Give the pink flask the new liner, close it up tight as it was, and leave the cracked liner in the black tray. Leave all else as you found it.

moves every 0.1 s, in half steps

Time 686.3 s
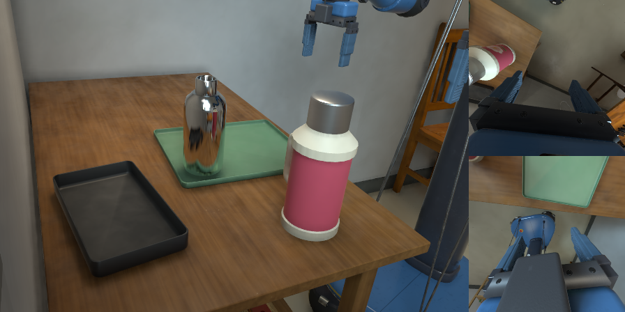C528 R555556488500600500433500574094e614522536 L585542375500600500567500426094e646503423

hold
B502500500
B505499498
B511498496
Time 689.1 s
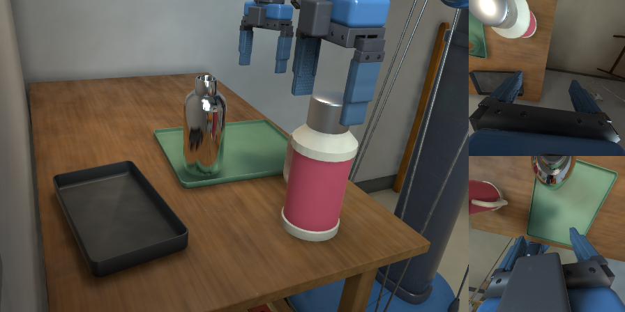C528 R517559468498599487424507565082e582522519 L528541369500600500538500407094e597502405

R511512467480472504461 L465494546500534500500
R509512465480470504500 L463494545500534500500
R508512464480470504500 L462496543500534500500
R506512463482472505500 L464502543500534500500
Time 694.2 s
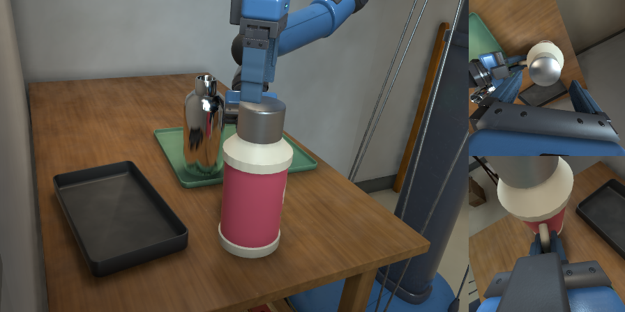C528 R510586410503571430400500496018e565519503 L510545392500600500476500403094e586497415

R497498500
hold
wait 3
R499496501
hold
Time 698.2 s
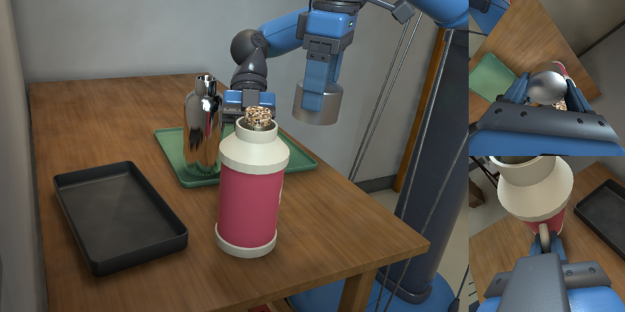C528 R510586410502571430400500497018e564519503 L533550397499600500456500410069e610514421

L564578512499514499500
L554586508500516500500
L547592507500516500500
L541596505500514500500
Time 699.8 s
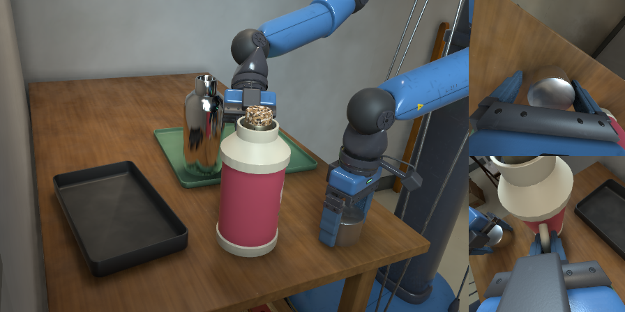C528 R510585410502571429400500497018e565519503 L555612400500600500429500430094e623519425

hold
hold
hold
hold
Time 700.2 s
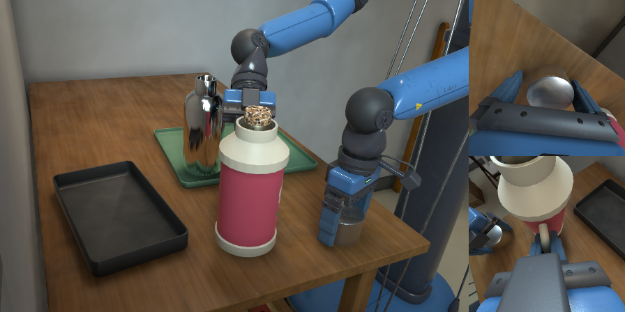C528 R510585411502571429400500497018e565519503 L555612401500600500429500430094e623519424

R499498499499500499500
hold
hold
hold
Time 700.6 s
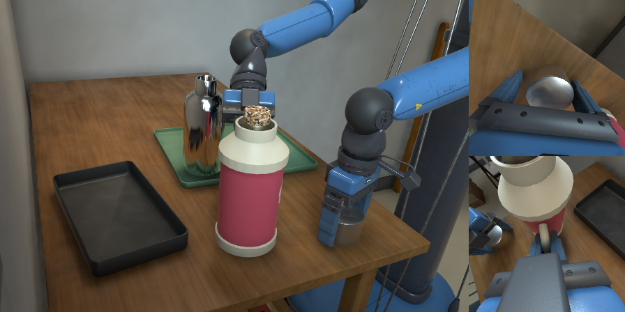C528 R509585410502571429400500497018e565519503 L555612400500600500429500430094e623519424

L501478501500502500500
L499456501500508500500
L497432500500512500500
L496410502499516499500
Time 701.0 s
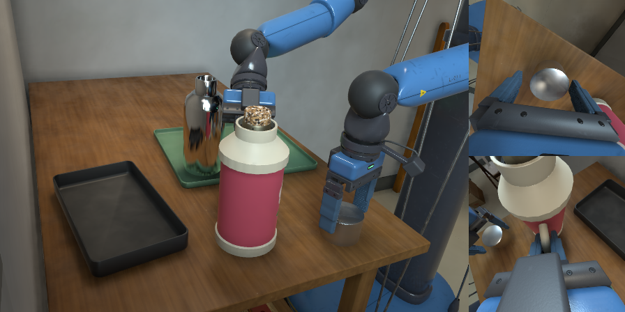C528 R510585410502571429400500497018e565519503 L555603400500600500425500433094e627520426

L492398501499518499500
L489398498500520500470
L480394498501520499500
L472394499501520499500
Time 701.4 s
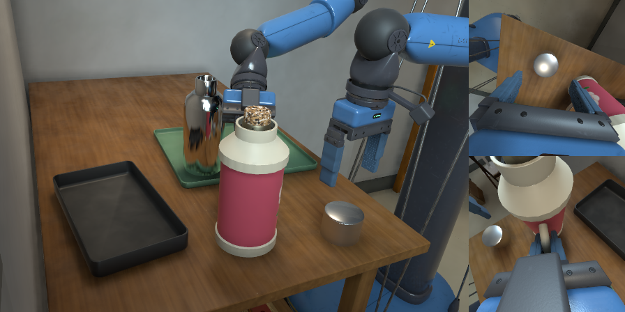C528 R510585410502571429400500497018e565519503 L552580400500600500417500445094e628520426

L463400494500520500500
L457410491500520500500
L446416492501520499500
L436422491501520499500
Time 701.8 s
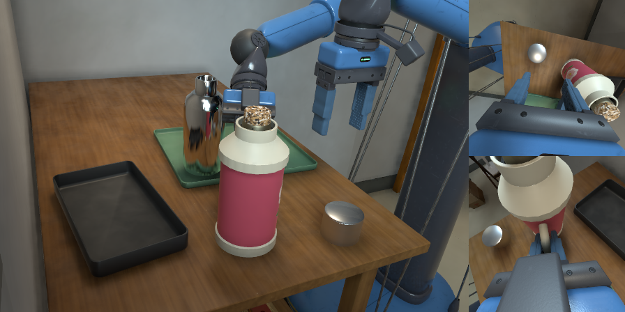C528 R510585410502571429400500497018e565519503 L542559399500600500409500459064e616517423

L426428488500520500500
L418436487500520500500
L411452486500520500500
L410472484500518500500
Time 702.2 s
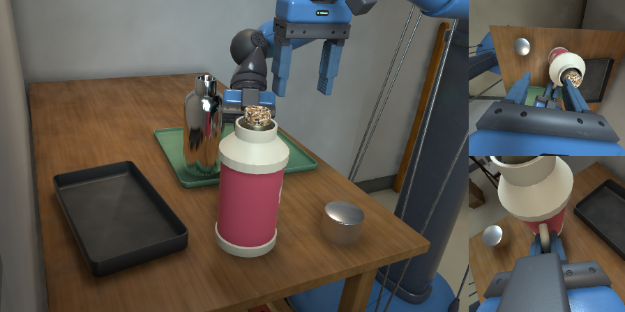C528 R510585410502571429400500497018e565519503 L526547396500600500404500472064e598507418

L424502486499516501500
L444528488499514501500
L471546493499510501500
L493550499499508501460
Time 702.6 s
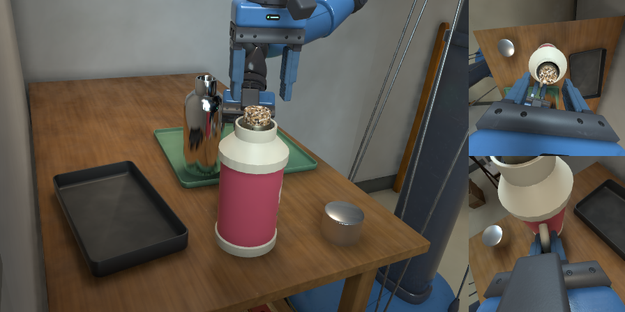C528 R509585410502571429400500497018e565519503 L511550393501600500401501484064e587498416

L501540501500506503460
L501522499500502503460
L501510499
L501504501500498500460
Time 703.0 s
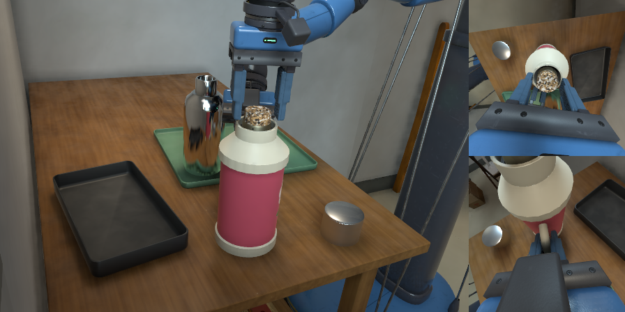C528 R510585410502571429400500497018e565519503 L511556393500600500401500487048e588499416

L501500501500500500460
L501500501500500500490
L500500500500500500490
L500500500500500500490
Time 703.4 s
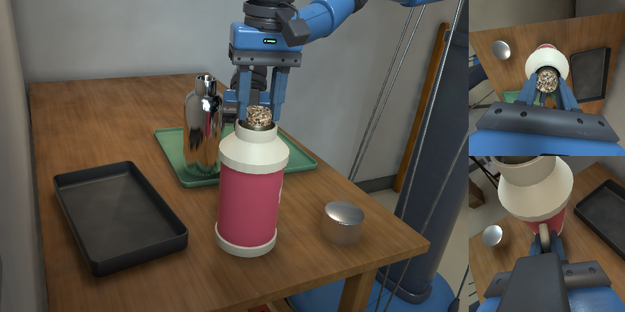C528 R510585410502570429400500497018e565519503 L511556393500600500401500486040e588498416

hold
hold
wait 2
L501482501500504500500
L504462501500508500500
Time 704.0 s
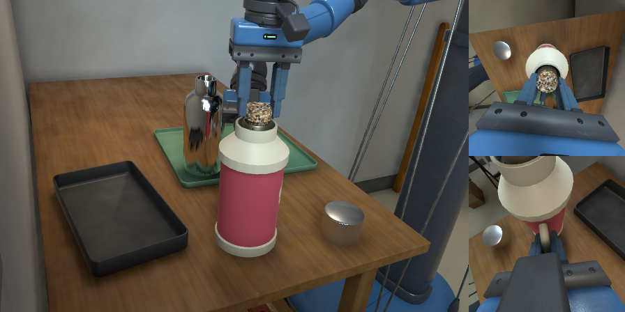C528 R510585410502571429400500497018e565519503 L511554393500600500401500488040e588499416

L510442504500512500500
L517436507500514500500
L538458517501514499500
L558490528500514497500
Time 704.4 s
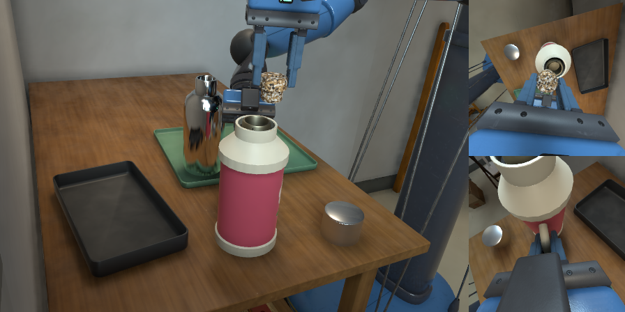C528 R509585410502571429400500497018e565519503 L517543396500600500400500499040e591501417

L573524535499518499500
L578546539500520500500
L578556539501522499500
L575560537501522499500
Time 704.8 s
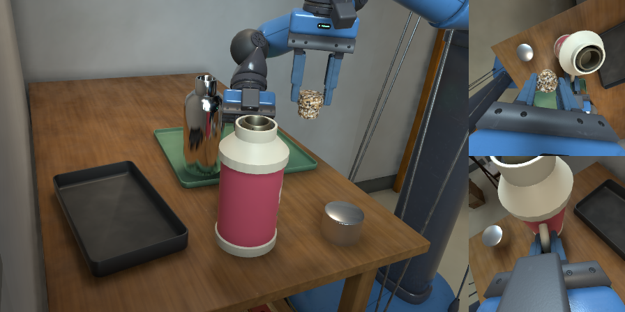C528 R510585410502571429400500497018e565519503 L534553404500600500401500515040e607513423

L570566538500520500500
L569572540500520500500
L569576537500522500500
L566578534500522500500
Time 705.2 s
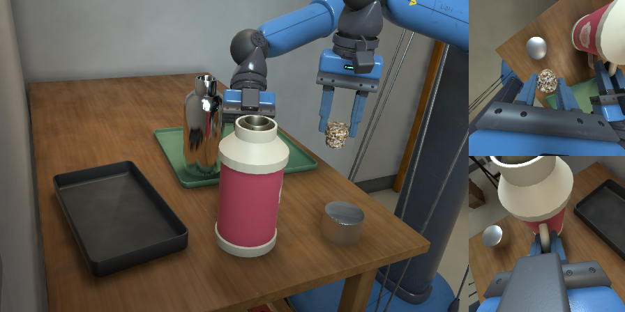C528 R510585410502571429400500497018e565519503 L549570412500600500405500531040e625520428

L566576531500522500500
L566574529500522500500
L563576529500520500500
L558580528500520500500
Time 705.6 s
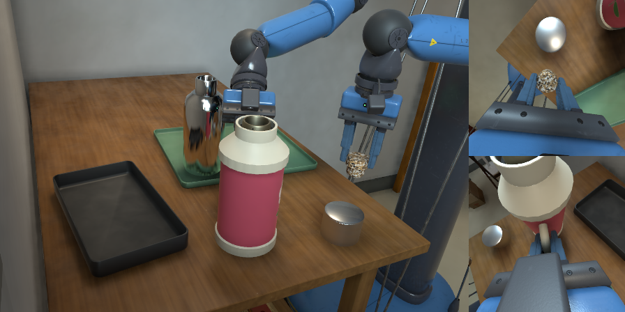C528 R510585410502571429400500497018e565519503 L563587419500600500411501546040e640522432

L553582525500522500500
L544582523501520501500
L525570517501514501500
L508552509500508500524
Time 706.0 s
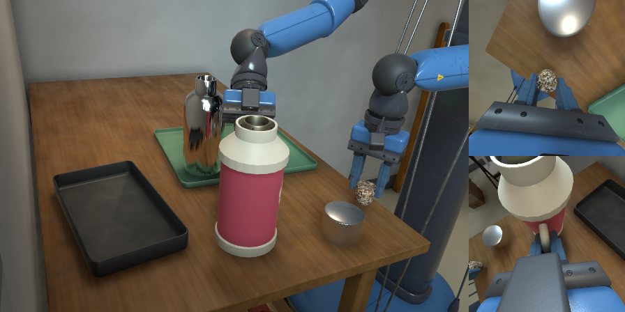C528 R510585410502571429400500497018e565519503 L571604423500600500418500557040e647522433

L499530504
L497516503
hold
L501500501
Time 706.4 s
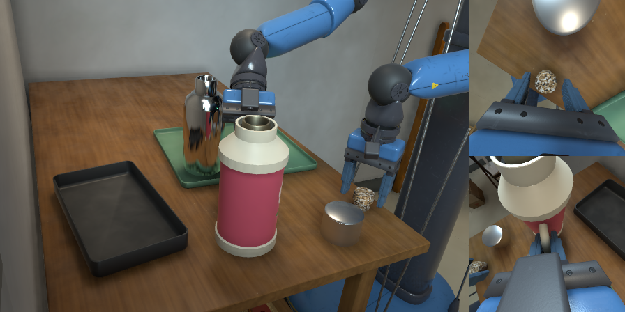C528 R510585410502571429400500497018e565519503 L570608423500600500418500558064e645522433

hold
hold
hold
hold
L500480500500504500500
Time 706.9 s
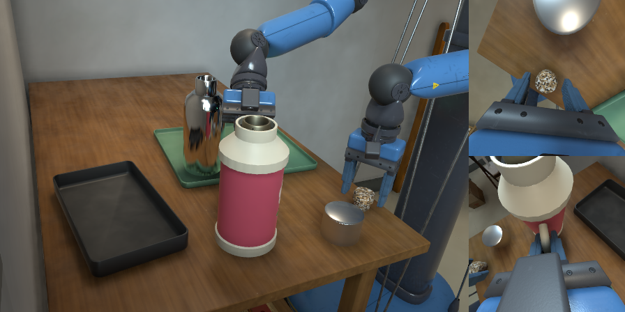C528 R510585410502571429400500497018e565519503 L570608424500600500418500557064e645522433

L497458497500506500500
L484436491500508500500
L468422485500510500500
L450418478500512500500
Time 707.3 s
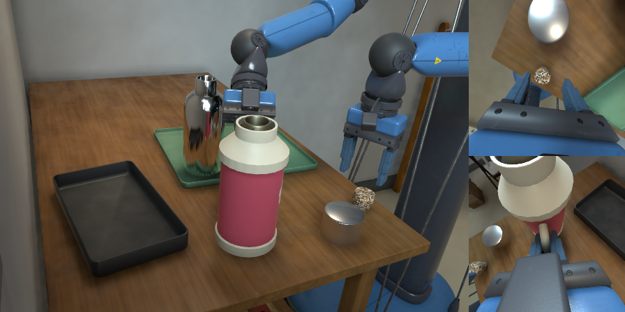C528 R510585410502571429400500497018e565519503 L566592421500600500423500563064e645522432

L439422470500514500520
L434426469500514500500
L434428469500514500500
L431428463499514499500
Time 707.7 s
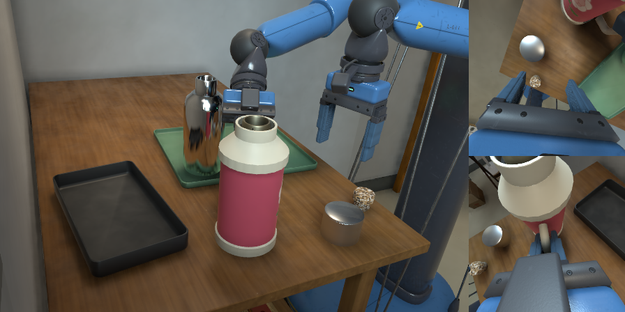C528 R509585410502571429400500497018e565519503 L551576414500600500430500572084e631521430

L428430461499514499500
L427434459500514500500
L427440459500512500500
L421448460500512500500
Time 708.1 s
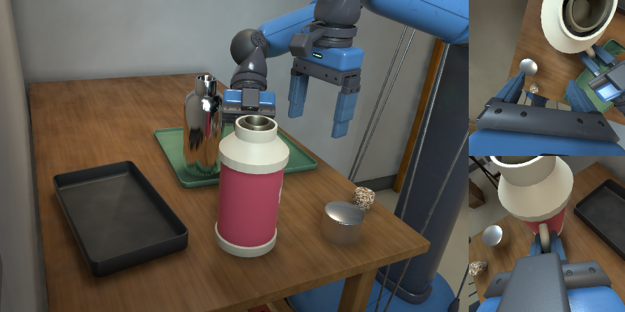C528 R510585410502571429400500497018e565519503 L534562405500600500438500578084e613516425

L417452461500514500500
L418458460500514500500
L422466461499512501500
L436486467499510501500
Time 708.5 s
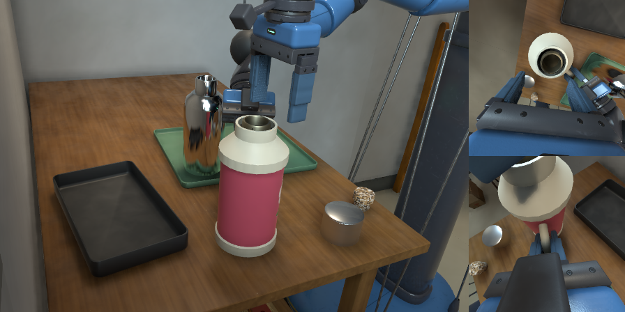C528 R509585410502571429400500497018e565519503 L516554396500600500446500584084e594504418

L453508475500508500500
L475530486500506500500
L493542496500506503460
L501536501500504503460
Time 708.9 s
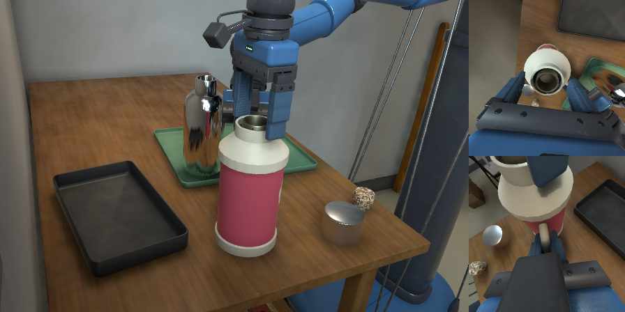C528 R509585410502571429400500497018e565519503 L511560393501600500450500587084e587498415

L501518501499500501460
L501508501
L501502501500500500460
L501502501500500500490
L501502501500500500490
L501502501500500500490
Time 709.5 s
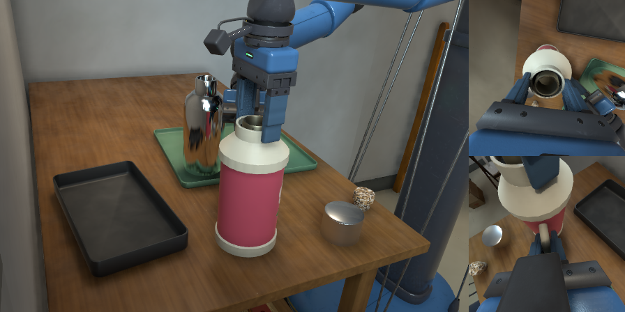C528 R510585410502570429400500497018e565519503 L511562393500600500450500587063e588499416

hold
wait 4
L501502501500488500500
L501502501500476500500
L499500501500464500500
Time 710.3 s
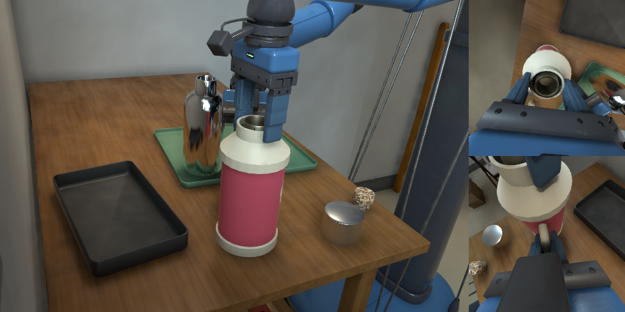C528 R509585411502570429400500497018e565519503 L511562393500600500441500581063e588499416

L500500503500460500500
L500500503500466500500
L497500503500472503500
R501498501500500500500 L500500500500508500500
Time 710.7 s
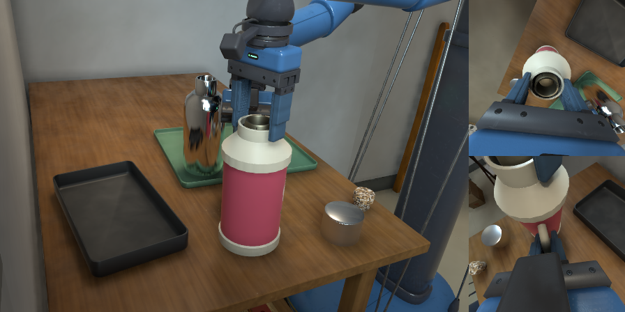C528 R509585411502570429400500497018e565519503 L511562393501600500427501569063e587498415

hold
L504498501
hold
hold
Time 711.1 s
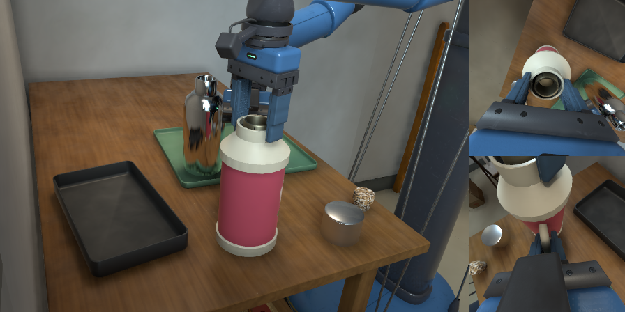C528 R509586411502570429400499497018e565519504 L511562393500600500431500572063e587498415

L504498501500492497500
L506498500500480497500
L504498501499474499500
L501498501499470501500
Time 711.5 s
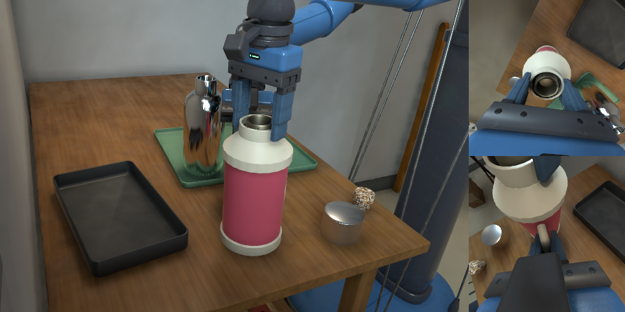C528 R509585411502570429400499496018e564519503 L512562393502600500422501563063e587498415

L500498500499466501500
L499498499499464501500
L499498499499462501500
L500498500500460503500
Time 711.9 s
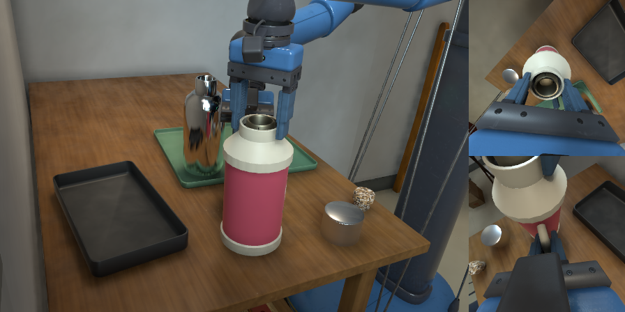C528 R509585411502570429400499497018e564519503 L512562393502600500409502541063e587498415

L500498500500458503500
L497498500500462503500
L497498500500476503500
hold
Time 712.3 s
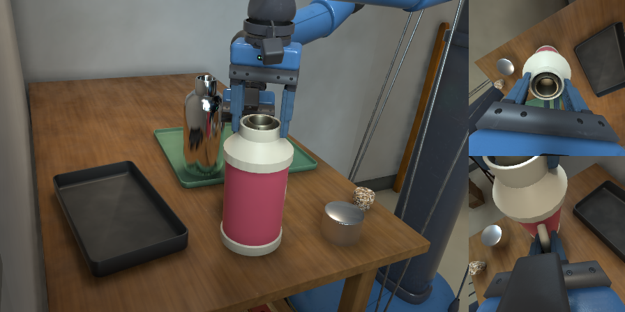C528 R509585411501570429400499497018e565519503 L512562393502600500402502520063e587498415

hold
L499498501500478503500
L499498501500450503500
L500498500500428503500
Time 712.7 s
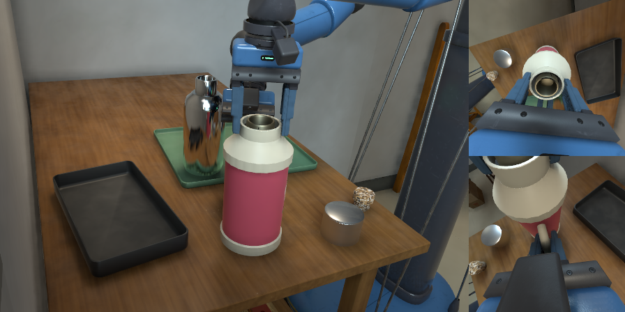C528 R509585411502570429400499497018e565519504 L512562393502600500400502494063e587498415

L501498501500412503500
L500498503499404504500
L500498503499402504500
L502496504500402503500
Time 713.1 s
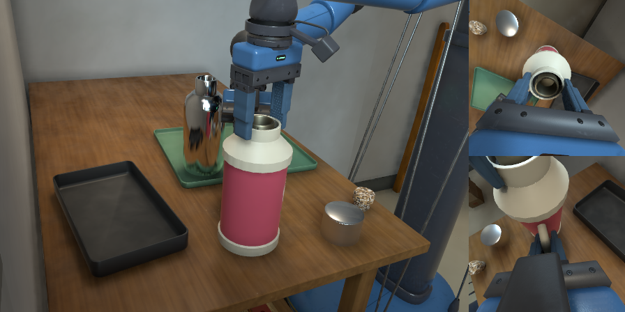C528 R509586411501570429400499497018e565519504 L512562393501600500430501428063e588499416

L503496503500402503500
L502496504500402503500
L502498504500402503500
L499498504499402501500
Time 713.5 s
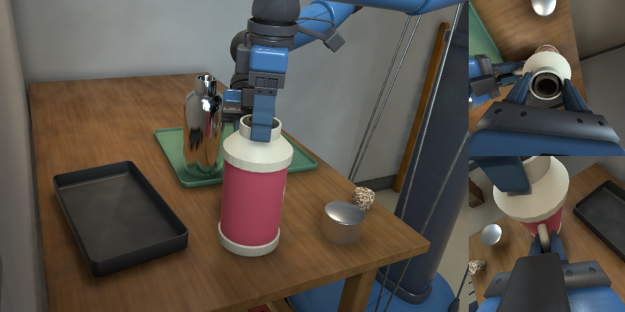C528 R509586411502570429400499496018e565519504 L513562394500600501499501400063e589500416

L499496504499402501500
L500496503499402501500
L500498503499402501500
L499498504499402501500
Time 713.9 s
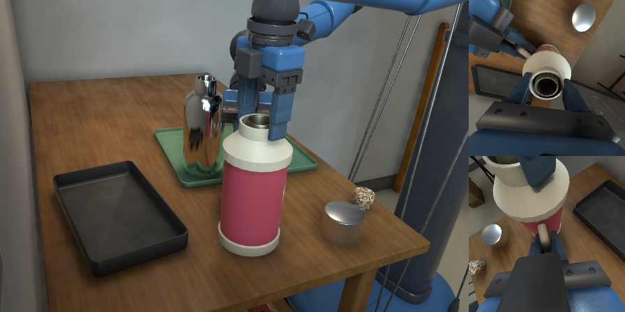C528 R509586411502570429400499496018e565519504 L512562394500600500568500426063e589500416

L499496504499402501500
L497496503499402501500
L496498502499402501500
L496498502499402501500
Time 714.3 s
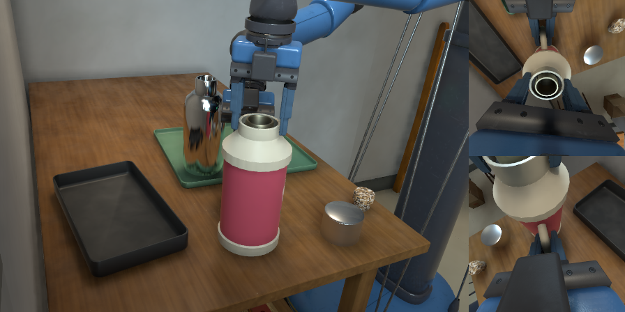C528 R509586411502570429400499497018e565519504 L512562394500600500600500493063e589500416

R501496499 L497498500499402501500
L497498500499404501500
L499496501499402501500
L499498501499402501500
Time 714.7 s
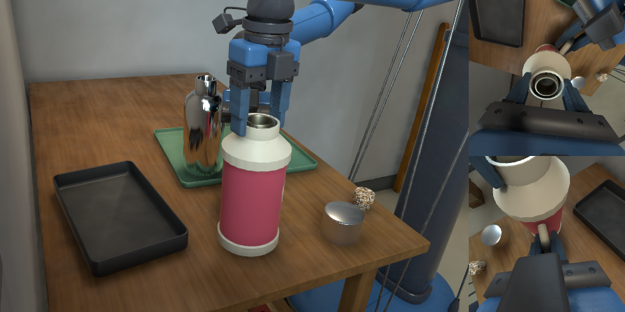C528 R509586411502570429400499497018e565519503 L511561394501600499577500563063e588499416

L497498500499402501500
L499498499497402503500
L501500499497406503514
L501500499499422501500
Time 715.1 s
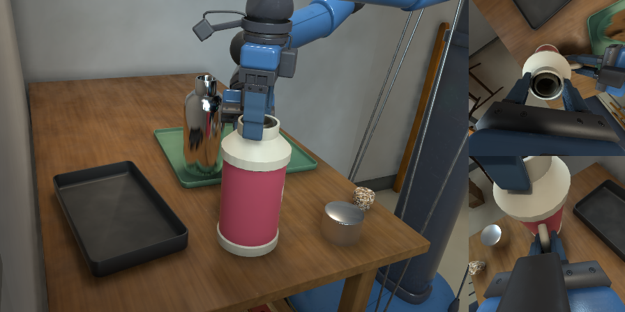C528 R509586411502571429400499497018e565519503 L511561394501600500516500599063e587498416

L501500499499442501500
L500498500499468501500
L500498500499490501500
hold
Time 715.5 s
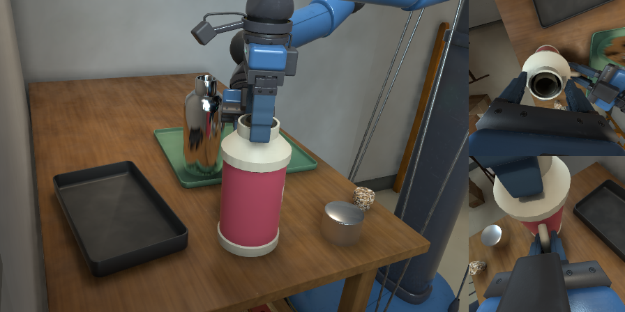C528 R509585410502571429400499497018e565519503 L511561394501600500496500600077e587498416

hold
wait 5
L503498503
hold
R501496501499500499500
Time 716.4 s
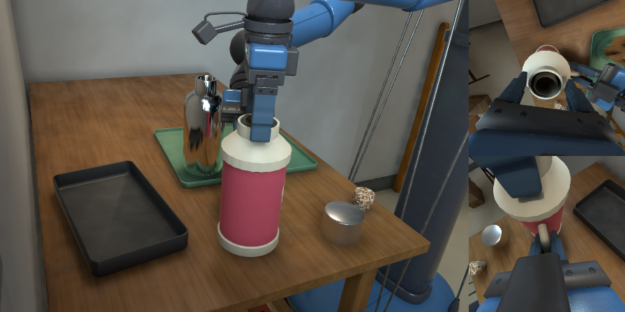C528 R509585411502571429400499497018e565519503 L511561394500600500496500600077e588499416

hold
L501500499500504500500
L503500500500524500500
L501500501500548500500
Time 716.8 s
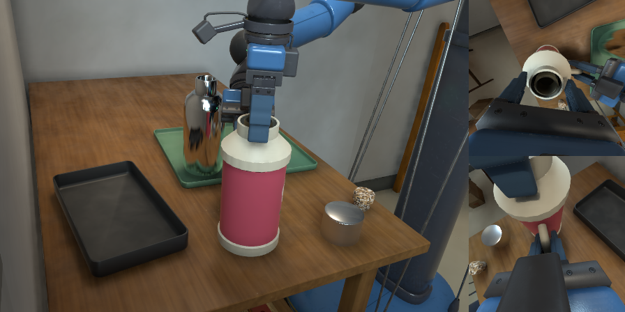C528 R509585411502571429400500497018e565519503 L511561394501600500509500600077e588499416

L501500501500576500500
L503500500500594500500
L503500500500602500500
L501500501500604500500
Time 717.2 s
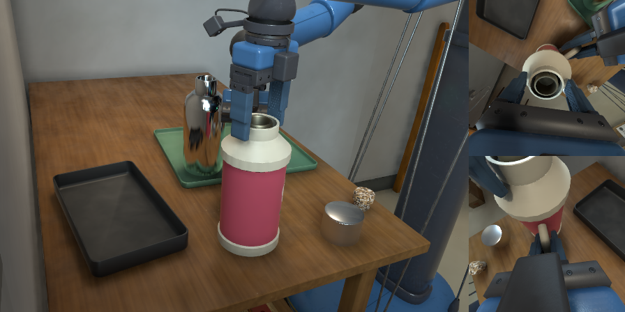C528 R509585411502571429400500497018e565519503 L511562394500600499573500569077e588499416

L501500501499604501500
L503500500500604500500
L503500500500602500500
L501498501500602500500
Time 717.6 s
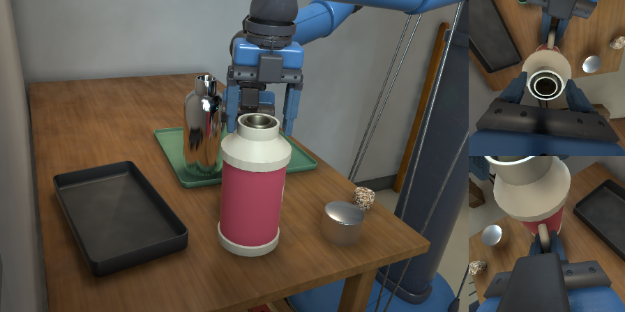C528 R509585411502571429400500497018e565519503 L512562394499600499600501496077e589500416

L501500501500604500500
L499498501500604500500
L501500501500602500500
L501500501500604500500
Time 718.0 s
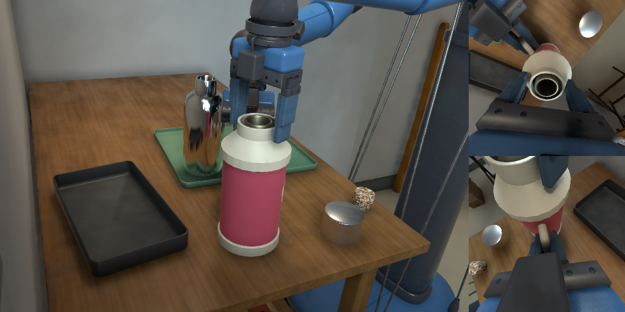C528 R509585411502571429400500497018e565519503 L512562394499600500566501425077e589500416

L501498501500604500500
L501498501500604500500
L501498501500604500500
L500498500500604500500
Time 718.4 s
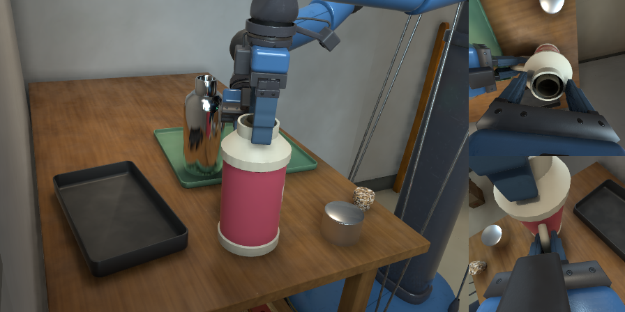C528 R509585411502571429400500497018e565519503 L512562394499600501492501400077e589500416

L500498500500602500500
L500500500500600500460
L501500501500584500460
L501498501500562500460
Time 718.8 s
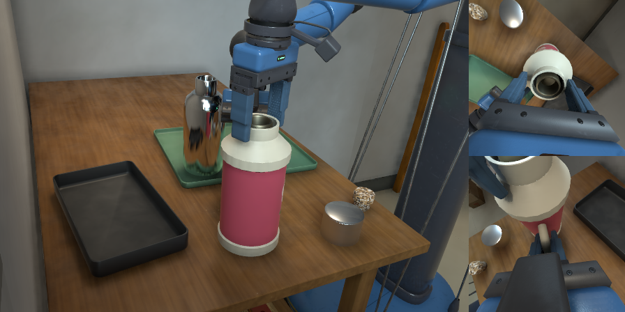C528 R509585411502571429400500497018e565519503 L512562394500600501434501425076e588499416

L501498501500534500500
L502500504500510500460
L501498501500500500490
L501498501500500500490
L503498503500500500490
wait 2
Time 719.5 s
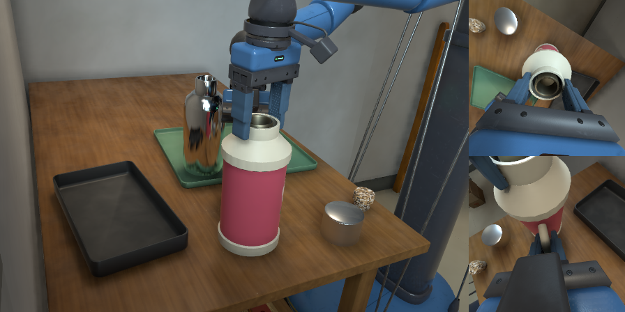C528 R509585411502570429400500497018e565519504 L512562394500600501424501435063e588499416

hold
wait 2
L500500503500476500500
L500498503500448500500
L500498503500422500500
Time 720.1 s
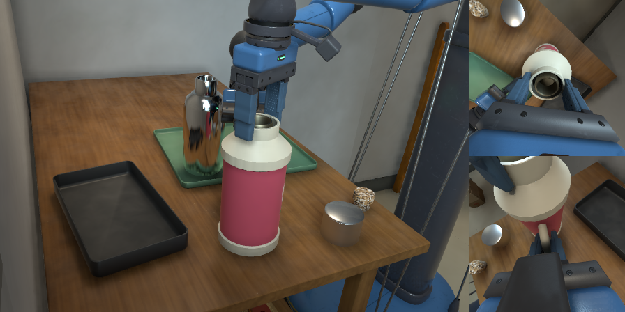C528 R509585411502570429400500497018e565519503 L511562394500600501443501418063e588499415

L502498504500404500500
L502498504499396501500
L502498504499394501500
L500498503500394500500
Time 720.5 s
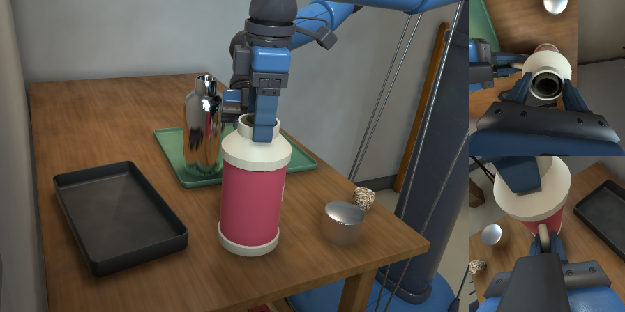C528 R509586411502570429400499496018e565519504 L512562394500600500518500402063e589499416

L500498503501394501500
L501498501500394503500
L500498503500396503500
L500498503501396501500
